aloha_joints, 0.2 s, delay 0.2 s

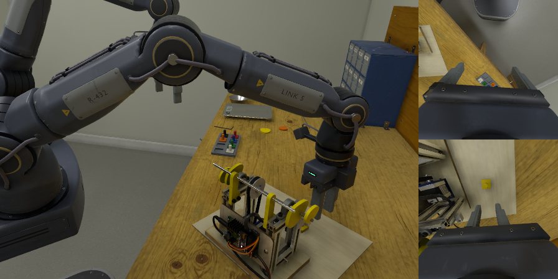R joints 20 54 -16 46 -6 70 61, 581 -506 907, 0 -3 -100, 100 2 0, 32. L joints -44 40 -8 79 -11 74 42, 443 -53 1062, 0 0 -100, 0 100 0, 110. Torso joints 530. Camera 112 -786 1308, 49 75 -44, 84 -54 1
[-0.764, 0.703, -0.131, 1.382, -0.200, 1.284, 0.733, 1.00, 0.358, 0.948, -0.287, 0.801, -0.103, 1.218, 1.069, 0.29, 0.530]

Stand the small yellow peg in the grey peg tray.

[-0.765, 0.704, -0.131, 1.381, -0.200, 1.284, 0.734, 1.00, 0.288, 0.919, -0.316, 0.932, -0.068, 1.157, 1.290, 0.29, 0.530]
